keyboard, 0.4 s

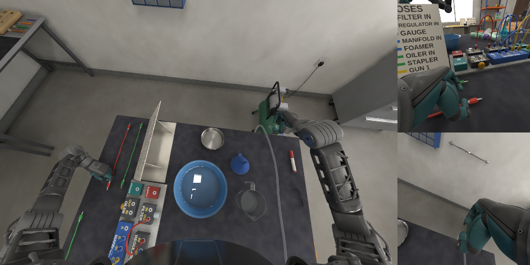R 348 565 253, -16 99 4, 24 0 97, 12, tips 17 28 107, 17 66 107, 7 44 74, -10 41 66. L -536 810 21, -5 86 -50, -100 0 10, 11, tips 17 -29 106, 17 -66 107, 6 -43 74, -10 -40 66. Base. Head 0 69. Camera 855, 0 93 36, 100 0 0

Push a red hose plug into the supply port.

R> x1 L> d1 f28 s20 e1 x1
